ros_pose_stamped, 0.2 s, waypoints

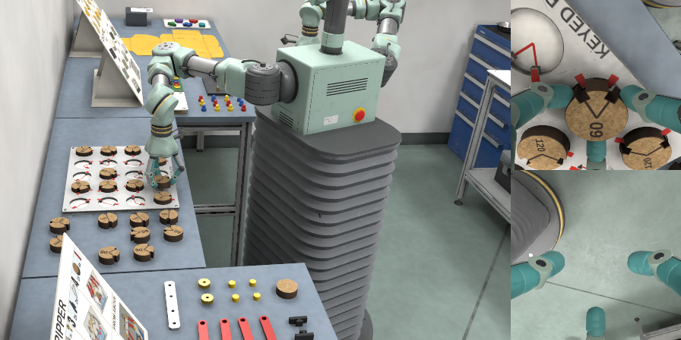R 432 -237 179, 0 0 -100, 27 -96 0, 59, tips 0 -38 147, 33 19 147, -33 19 146. L 146 472 35, 0 -1 -100, -57 -82 1, 45, tips 0 31 146, 26 -14 146, -27 -15 146. Base. Camera -1297 1136 932, 73 -50 -47, -53 -84 8
right_pose: {position: {x: 0.4316, y: -0.2370, z: 0.1792}, orientation: {x: -0.991, y: -0.136, z: -0.001, w: 0.000}}
right_gripper: {position: 0.0592}
right_thumb: {thumb_x: 0.0000, thumb_y: -0.0375, thumb_z: 0.1468}
right_index: {index_x: 0.0326, index_y: 0.0192, index_z: 0.1465}
right_middle: {middle_x: -0.0325, middle_y: 0.0187, middle_z: 0.1464}
left_pose: {position: {x: 0.1463, y: 0.4718, z: 0.0352}, orientation: {x: 0.955, y: -0.296, z: -0.001, w: 0.003}}
left_gripper: {position: 0.0449}
left_thumb: {thumb_x: 0.0000, thumb_y: 0.0310, thumb_z: 0.1460}
left_index: {index_x: 0.0263, index_y: -0.0143, index_z: 0.1459}
left_middle: {middle_x: -0.0266, middle_y: -0.0148, middle_z: 0.1459}
base: {forward: 0.0000, left: 0.0000, turn_left: 0.000}

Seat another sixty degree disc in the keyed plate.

right_pose: {position: {x: 0.4316, y: -0.2371, z: 0.1791}, orientation: {x: -0.991, y: -0.136, z: 0.000, w: 0.000}}
right_gripper: {position: 0.0593}
right_thumb: {thumb_x: 0.0000, thumb_y: -0.0375, thumb_z: 0.1469}
right_index: {index_x: 0.0319, index_y: 0.0186, index_z: 0.1465}
right_middle: {middle_x: -0.0318, middle_y: 0.0185, middle_z: 0.1464}
left_pose: {position: {x: 0.1462, y: 0.4726, z: 0.0342}, orientation: {x: 0.955, y: -0.296, z: -0.001, w: 0.003}}
left_gripper: {position: 0.0302}
left_thumb: {thumb_x: 0.0000, thumb_y: 0.0200, thumb_z: 0.1426}
left_index: {index_x: 0.0113, index_y: -0.0065, index_z: 0.1399}
left_middle: {middle_x: -0.0127, middle_y: -0.0072, middle_z: 0.1408}
